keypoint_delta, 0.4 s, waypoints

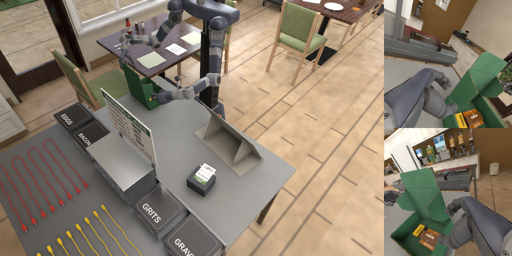R -445 1070 1548, 59 60 -54, -64 -7 -77, 51, tips 15 14 124, 24 80 125, 7 80 125, -10 40 66, -21 39 60. L -228 1075 1257, -57 42 70, 78 1 63, 40, tips 15 -20 125, 23 -75 126, 7 -75 126, -10 -40 66, -21 -39 60. Base. Camera 2035, 0 75 67, 100 0 0

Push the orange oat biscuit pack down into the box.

R570474490429570540448545521t500499500i500500500m500500500r500500500l500500500 L525522524462509475467479461t500502500i500498500m500498500r500500500l500500500 B500500500
